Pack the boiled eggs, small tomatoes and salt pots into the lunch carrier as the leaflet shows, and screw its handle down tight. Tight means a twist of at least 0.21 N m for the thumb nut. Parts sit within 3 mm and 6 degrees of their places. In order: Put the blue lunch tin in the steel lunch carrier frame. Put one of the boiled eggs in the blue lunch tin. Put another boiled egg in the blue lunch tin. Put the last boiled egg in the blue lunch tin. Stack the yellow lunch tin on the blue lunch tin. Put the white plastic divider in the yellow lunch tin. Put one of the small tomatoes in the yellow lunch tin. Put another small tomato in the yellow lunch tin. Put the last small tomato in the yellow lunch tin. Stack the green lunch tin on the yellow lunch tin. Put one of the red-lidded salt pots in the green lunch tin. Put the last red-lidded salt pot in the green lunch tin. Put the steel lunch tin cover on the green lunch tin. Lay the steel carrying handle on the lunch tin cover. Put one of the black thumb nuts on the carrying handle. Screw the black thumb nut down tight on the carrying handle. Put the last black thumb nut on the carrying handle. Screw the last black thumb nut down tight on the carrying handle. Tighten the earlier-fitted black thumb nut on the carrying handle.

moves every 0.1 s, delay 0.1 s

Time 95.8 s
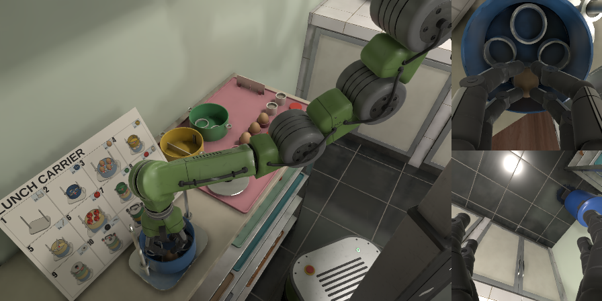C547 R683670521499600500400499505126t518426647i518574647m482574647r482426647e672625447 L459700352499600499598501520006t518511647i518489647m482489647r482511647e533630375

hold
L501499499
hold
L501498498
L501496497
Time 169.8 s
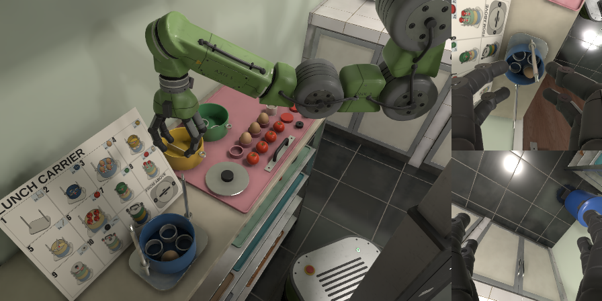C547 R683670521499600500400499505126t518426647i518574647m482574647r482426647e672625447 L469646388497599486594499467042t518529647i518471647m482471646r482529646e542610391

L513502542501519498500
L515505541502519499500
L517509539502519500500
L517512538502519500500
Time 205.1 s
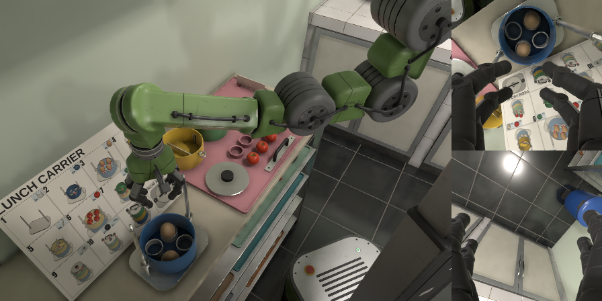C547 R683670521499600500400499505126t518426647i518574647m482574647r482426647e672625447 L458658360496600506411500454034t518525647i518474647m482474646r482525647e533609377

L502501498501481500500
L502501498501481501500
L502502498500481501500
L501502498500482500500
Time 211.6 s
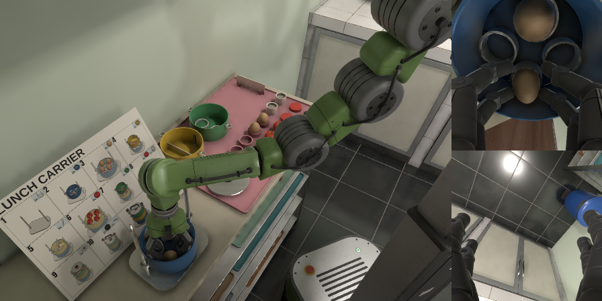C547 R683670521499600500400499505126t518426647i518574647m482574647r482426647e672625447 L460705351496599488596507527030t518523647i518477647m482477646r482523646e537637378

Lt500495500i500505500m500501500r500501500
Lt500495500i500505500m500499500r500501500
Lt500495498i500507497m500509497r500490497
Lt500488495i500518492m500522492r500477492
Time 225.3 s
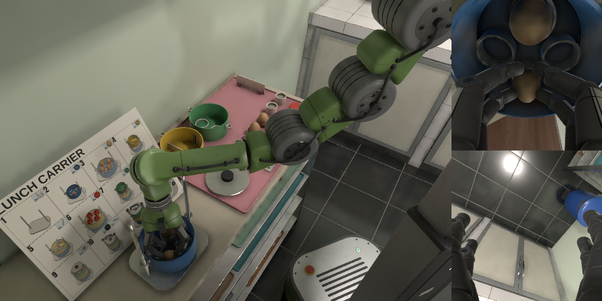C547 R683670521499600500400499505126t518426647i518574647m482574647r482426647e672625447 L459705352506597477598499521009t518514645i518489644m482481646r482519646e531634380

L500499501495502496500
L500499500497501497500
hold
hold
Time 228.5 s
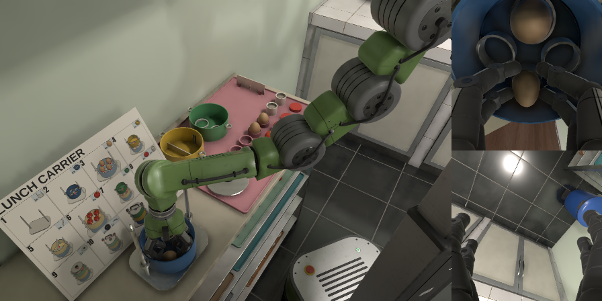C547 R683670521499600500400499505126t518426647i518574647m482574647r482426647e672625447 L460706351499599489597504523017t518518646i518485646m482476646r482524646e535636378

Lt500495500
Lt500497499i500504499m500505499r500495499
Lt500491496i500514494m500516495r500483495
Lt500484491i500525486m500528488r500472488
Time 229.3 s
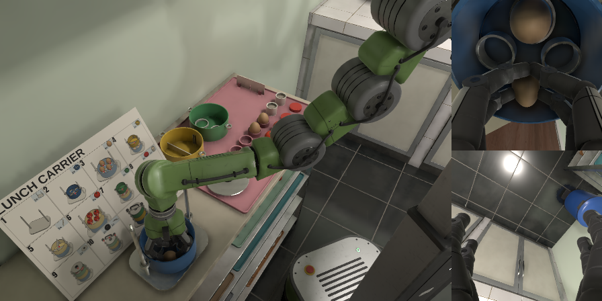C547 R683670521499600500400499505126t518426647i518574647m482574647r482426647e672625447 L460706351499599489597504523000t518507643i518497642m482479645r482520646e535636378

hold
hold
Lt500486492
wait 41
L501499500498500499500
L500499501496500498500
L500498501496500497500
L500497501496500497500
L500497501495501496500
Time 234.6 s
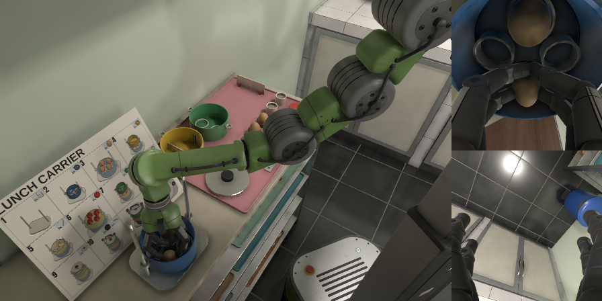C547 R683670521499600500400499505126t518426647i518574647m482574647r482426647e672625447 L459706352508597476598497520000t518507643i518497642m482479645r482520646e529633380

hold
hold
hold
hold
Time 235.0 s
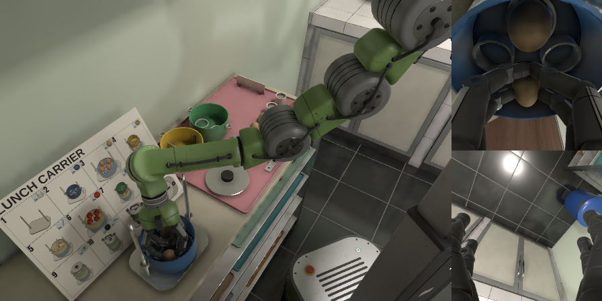C547 R683670521499600500400499505126t518426647i518574647m482574647r482426647e672625447 L459706352510595472598495520000t518507643i518497642m482479645r482520646e528633381

L502499499500501499500
L502500500499502498500
L502501500
L502501500
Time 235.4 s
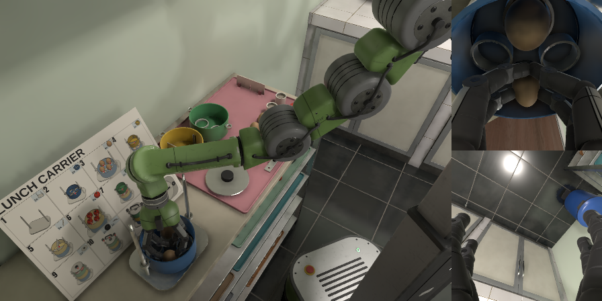C547 R683670521499600500400499505126t518426647i518574647m482574647r482426647e672625447 L459706352511595471598494519000t518507643i518497642m482479645r482520646e527632382

hold
L502500499
L501500499
hold
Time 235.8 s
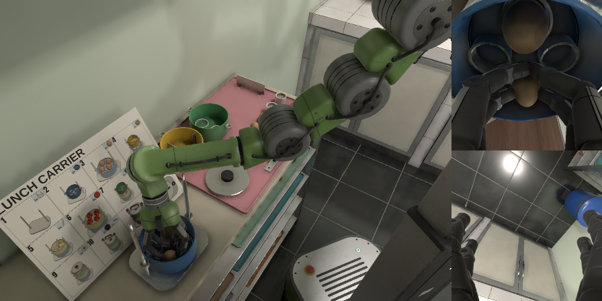C547 R683670521499600500400499505126t518426647i518574647m482574647r482426647e672625447 L460707352512595471598494518000t518507643i518497642m482479645r482520646e527632382

hold
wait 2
L500499499
hold
L501500500
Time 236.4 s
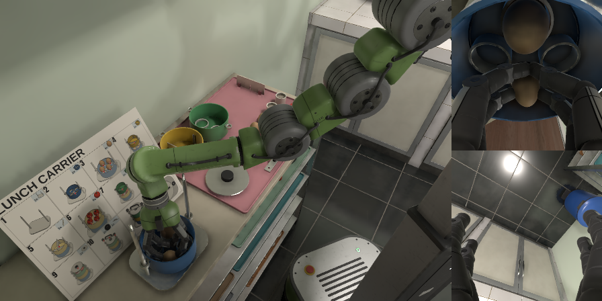C547 R683670521499600500400499505126t518426647i518574647m482574647r482426647e672625447 L459707352512595471598494518000t518507643i518497642m482479645r482520646e527632382

hold
hold
hold
hold
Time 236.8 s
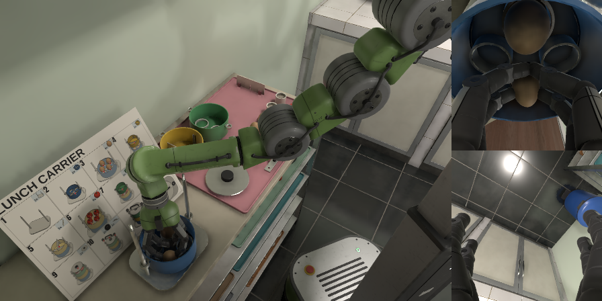C547 R683670521499600500400499505126t518426647i518574647m482574647r482426647e672625447 L459707352511595470598494518000t518508643i518497642m482479645r482521646e527632382

Lt500491496i500513493m500524491r500475490
Lt500498499i500504498m500515495r500485494
Lt500501500i500501500m500511497r500488496
L501500499t500499500
L501499499t500498499i500503499m500512496
Lt500496498i500505497m500515495r500485494
L502498499i500505498r500485495
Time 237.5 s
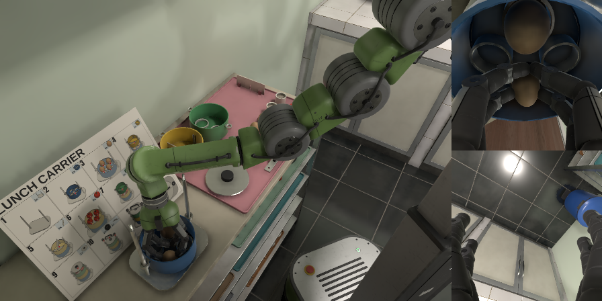C547 R683670521499600500400499505126t518426647i518574647m482574647r482426647e672625447 L459707352512595470598494518000t518509644i518496642m482479646r482521646e527632382

L501497500t500497499i500504498m500514496r500486495
Lt500497499i500504498r500485495
Li500505498m500515495
Li500504498m500515495
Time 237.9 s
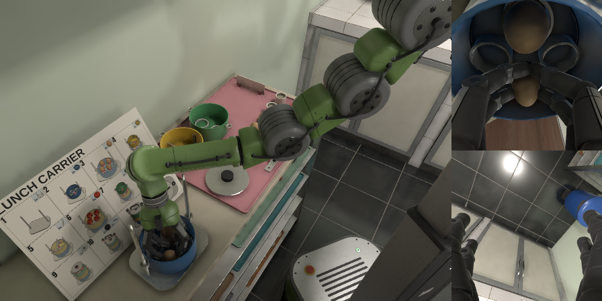C547 R683670521499600500400499505126t518426647i518574647m482574647r482426647e672625447 L459706352512595471598494518000t518509644i518496642m482478646r482521646e527632382

Lm500514495r500486495
Lt500498499m500513496r500487496
Lt500499499i500502499
Lt500502501i500496502m500509498r500491498
Lt500508502i500487504m500504500r500497500
Lt500509503i500485504m500502501r500498501
Lm500503500
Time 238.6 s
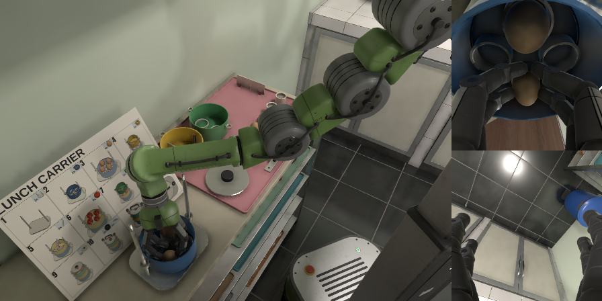C547 R683670521499600500400499505126t518426647i518574647m482574647r482426647e672625447 L459706352512595471598494518008t518514645i518490645m482478647r482522647e527632382

Lm500504500r500496500
hold
Lt500501500i500496501r500495499
Lm500505499r500495498
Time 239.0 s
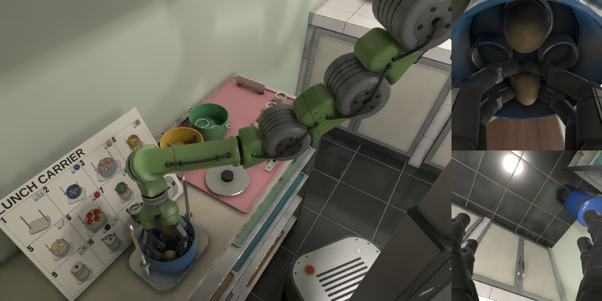C547 R683670521499600500400499505126t518426647i518574647m482574647r482426647e672625447 L459706352512595471598494518020t518519647i518483646m482478647r482522648e527632382

Li500496501m500506499r500494498
Lm500506498
Lt500505500i500489501m500501498r500500498
Lt500506500i500487501m500499498r500502498
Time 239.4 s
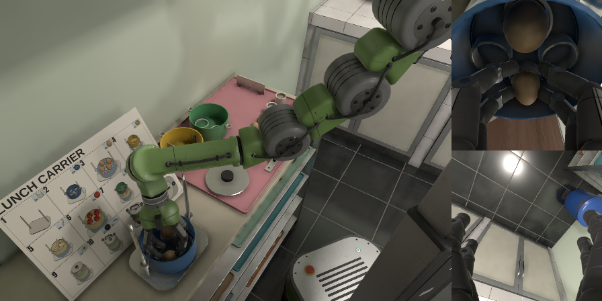C547 R683670521499600500400499505126t518426647i518574647m482574647r482426647e672625447 L459706352511595471598494518021t518519647i518483646m482478647r482521647e527632382

Li500486501m500498498r500502498
Li500486502m500498499r500503500
Li500487502m500497501r500503501
Li500487502
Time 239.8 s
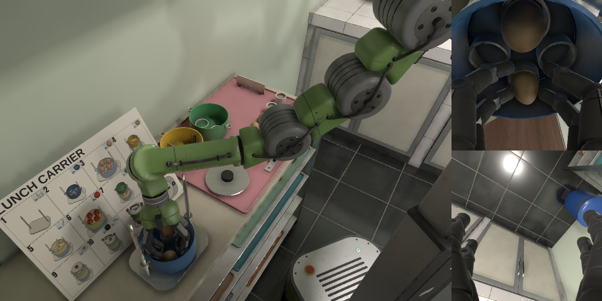C547 R684670521499600500400499505126t518426647i518574647m482574647r482426647e672625447 L460706353511595471598494518032t518525647i518477645m482476645r482524646e527632382

Li500487502
Li500494501
Li500505500
L502498499i500508500
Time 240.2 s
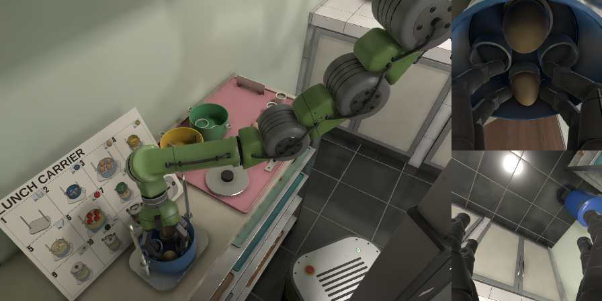C547 R683670521499600500400499505126t518426647i518574647m482574647r482426647e672625447 L459706352512595471598494518043t518525647i518466647m482474647r482525646e527632382

hold
hold
hold
hold
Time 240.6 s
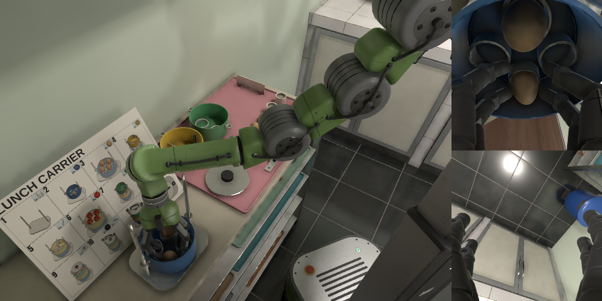C547 R683670521499600500400499505126t518426647i518574647m482574647r482426647e672625447 L459706352512595471598494518036t518525647i518474647m482474647r482525646e527632382

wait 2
L501497498503499503500
L501496497506497506500
L502497496507496508500
L502499497507497508500
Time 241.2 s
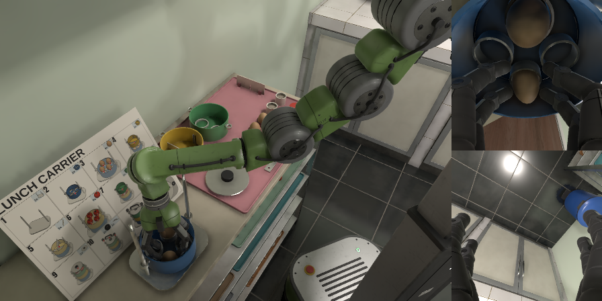C547 R683670521499600500400499505126t518426647i518574647m482574647r482426647e672625447 L459705352507597476598498520035t518525647i518474647m482474647r482525646e529633381

L502500497507497507500
L501499497506497506500
L500499498504498504500
L500500499
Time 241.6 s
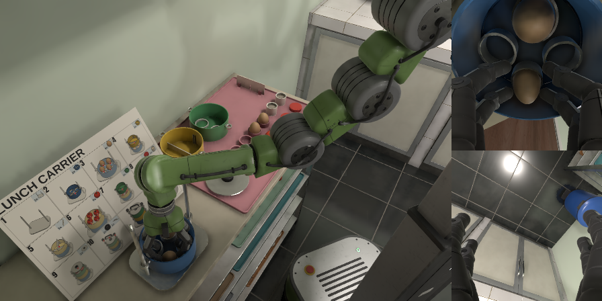C547 R683670521499600500400499505126t518426647i518574647m482574647r482426647e672625447 L459705351499599485597505525035t518525647i518474647m482475647r482525646e534636379

hold
L501500499
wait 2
Lm500498500
hold
Lt500498500i500504499m500502500r500498500
L501499498t500494498i500509497m500508498r500493498
Lt500489497i500516495m500515496r500486496
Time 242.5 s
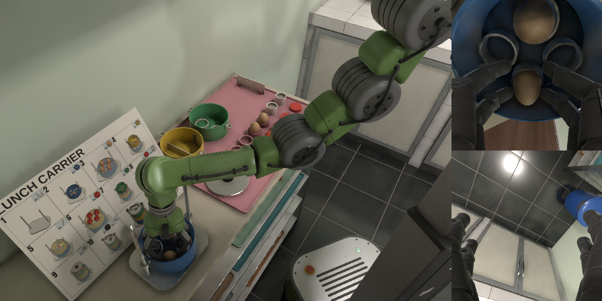C547 R683670521499600500400499505126t518426647i518574647m482574647r482426647e672625447 L459705351498599485597506525035t518525647i518474647m482475647r482525646e535636379

L501499498501499502500t500484495i500522492m500523492r500478492
L502500498t500493498i500510497m500514496r500487496
L502500498500499501500t500503501i500497502m500505499r500494499
Li500490504m500504499r500495499
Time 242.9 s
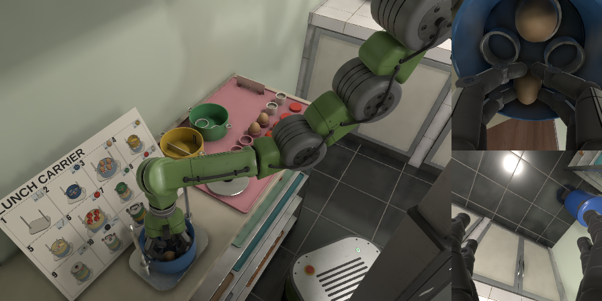C547 R683670521499600500400499505126t518426647i518574647m482574647r482426647e672625447 L459705351496599486596507526001t518511643i518494640m482481645r482521645e536637379

Li500492503
Li500497501
hold
hold
hold
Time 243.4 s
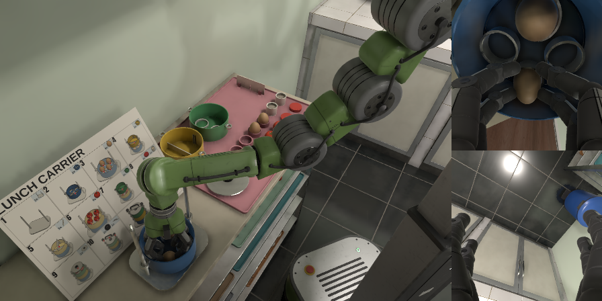C547 R683670521499600500400499505126t518426647i518574647m482574647r482426647e672625447 L459705351497599485596507526016t518517645i518485644m482480646r482521646e536637379

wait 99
L501500500501500500500
L501501500502500501500
L500501501502500501500
L501501501502501500500
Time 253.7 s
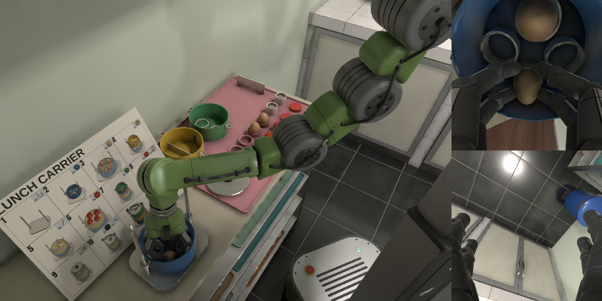C547 R683670521499600500400499505126t518426647i518574647m482574647r482426647e672625447 L459705351496599487596508526016t518517645i518485644m482480646r482521646e536637378

L501501501502501500500
L501502501503500501500
hold
L501501502502501500500
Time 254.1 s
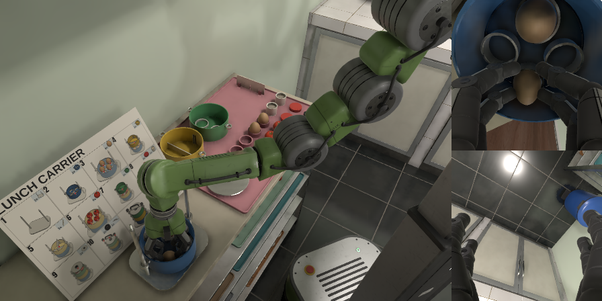C547 R684670521499600500400499505126t518426647i518574647m482574647r482426647e672625447 L459705351495599489596508526016t518517645i518485644m482480646r482521645e536637378

hold
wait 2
Lt500501500i500499500m500504498r500496499
L501501500t500504501i500495501m500501500r500499500
Lt500507502i500491502m500496501r500503501
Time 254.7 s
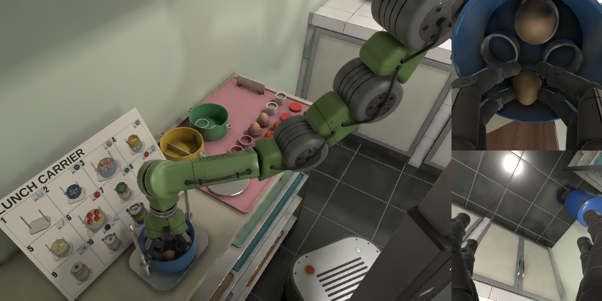C547 R684670521499600500400499505126t518426647i518574647m482574647r482426647e672625447 L459705351495599490596507525017t518518645i518485644m482480645r482521645e536637378

Li500491502m500495501r500504501
L501501500499499500500t500504501r500504501
L501501499498498501500m500497501r500503501
L501500499498499501500m500499500r500501500
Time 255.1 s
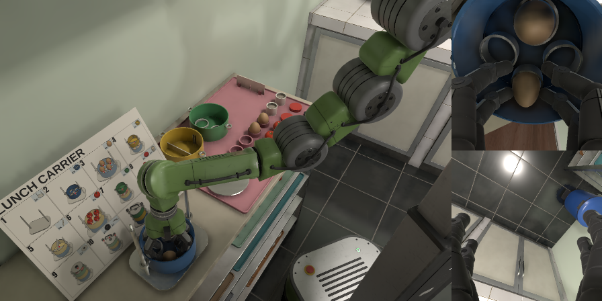C547 R683670521499600500400499505126t518426647i518574647m482574647r482426647e672625447 L459706352495599489596507526033t518524647i518476646m482475646r482524646e536637378

hold
hold
L501499499
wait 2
Lt500498500i500502500m500502500r500498500
L500499498t500494498i500508498m500508498r500492498
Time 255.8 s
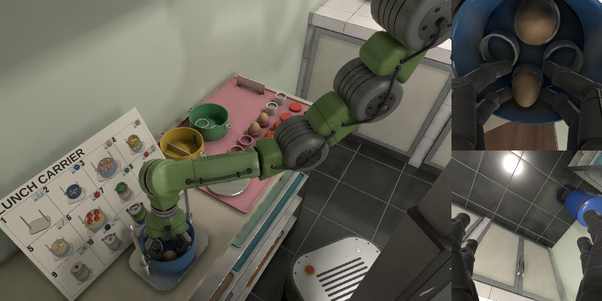C547 R683670521499600500400499505126t518426647i518574647m482574647r482426647e672625447 L459706351495599488596508526034t518525647i518475646m482475646r482525646e537637379

Lt500487496i500518494m500518494r500482494
Lt500482493i500526489m500526489r500473489
Lt500489496i500516494m500520492r500479492
Lt500501500i500500501m500512496r500487496
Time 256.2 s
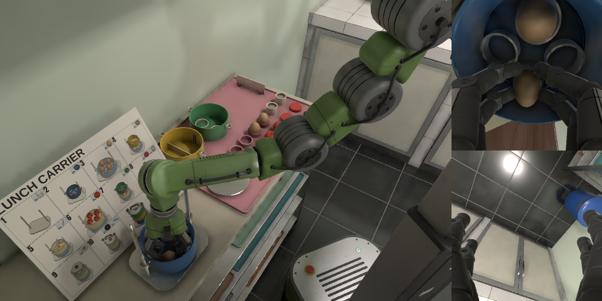C547 R683670521499600500400499505126t518426647i518574647m482574647r482426647e672625447 L459706351495599488596508526006t518512643i518491641m482480645r482521646e536637378

Lt500509504i500488506m500505499r500494499
Li500488505
Lt500505502m500505499r500494498
L501500499
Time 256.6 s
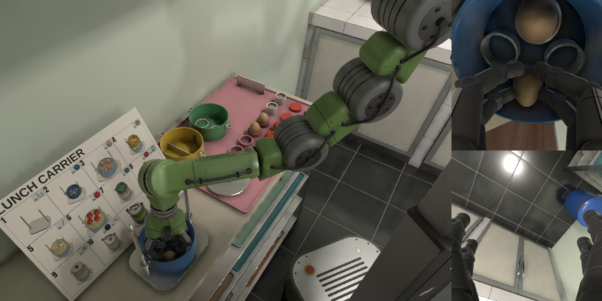C547 R683670521499600500400499505126t518426647i518574647m482574647r482426647e672625447 L459706351495599488596508526013t518516645i518487644m482479646r482522646e536637378

Li500499500
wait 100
Lt500501500i500499500m500504499r500495499
Lt500503501i500496501m500501500r500498500
Lt500506502i500493502m500498501r500501501
Li500492502m500497501r500502501
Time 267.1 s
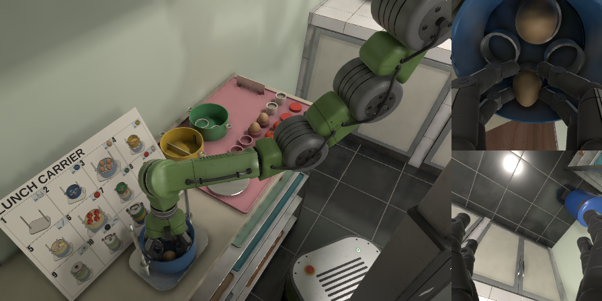C547 R683670521499600500400499505126t518426647i518574647m482574647r482426647e672625447 L459706351495599488596508526021t518519645i518482645m482479646r482523646e536637378

hold
Lm500497501
Li500499500m500497500r500501500
L501500498t500499500m500498500r500499500
Lt500493500i500506500m500499500r500493500
Lt500489500i500512500r500488500
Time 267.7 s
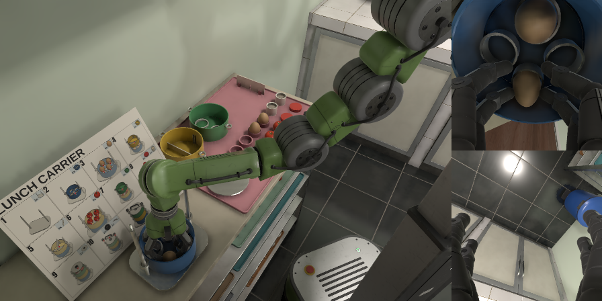C547 R683670521499600500400499505126t518426647i518574647m482574647r482426647e672625447 L459706351495599488596508526031t518523647i518476647m482477646r482524647e537637378

Lt500496499i500505499m500505499r500494498
Lt500499498i500505498m500509498r500492497
Li500501498r500493496
hold
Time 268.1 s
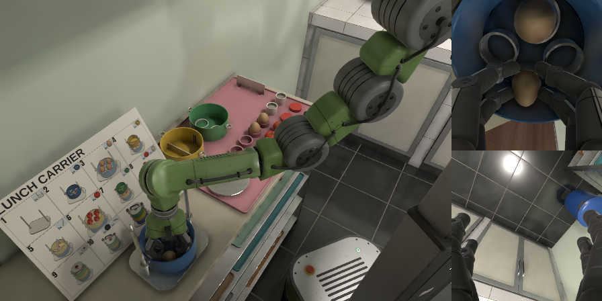C547 R684670521499600500400499505126t518426647i518574647m482574647r482426647e672625447 L459706351495599488596508526017t518517646i518484645m482478646r482522647e537637378

hold
hold
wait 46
L501500500498499501500
L502500501496498503500
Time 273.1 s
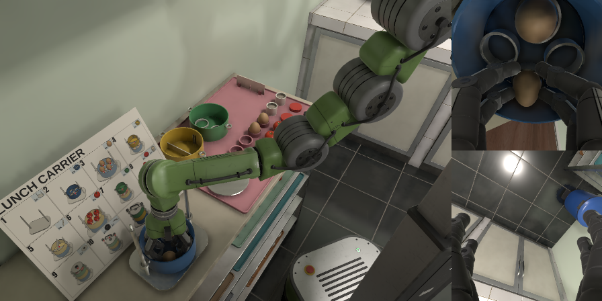C547 R683670521499600500400499505126t518426647i518574647m482574647r482426647e672625447 L459706351495599488596508526016t518517645i518485645m482478646r482522646e537637378

L502499501496499502500
L502498500
L502497499500500500500
L501497499
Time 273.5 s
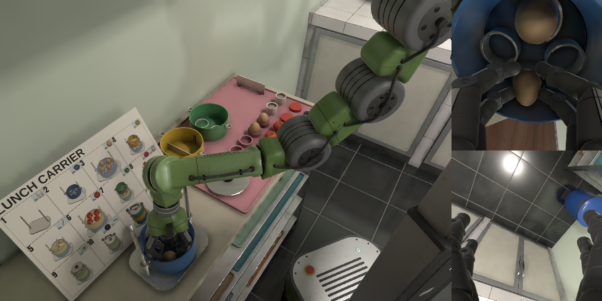C547 R683670521499600500400499505126t518426647i518574647m482574647r482426647e672625447 L459706351493598483596512527016t518517645i518485645m482479646r482521646e539638380

L501497499
L501496500
L501496500
L500496499
